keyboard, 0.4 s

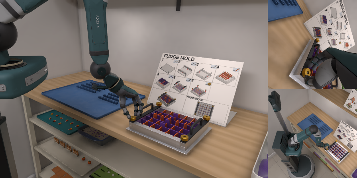R -4 386 793, 21 94 -25, 76 1 65, 26, tips 16 28 123, 23 68 125, 6 69 124. Base. Camera 1309, 0 33 95, 100 0 0

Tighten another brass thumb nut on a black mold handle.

> f8 z7 thumb 0 -5 1 index 0 2 -1 middle 0 0 1
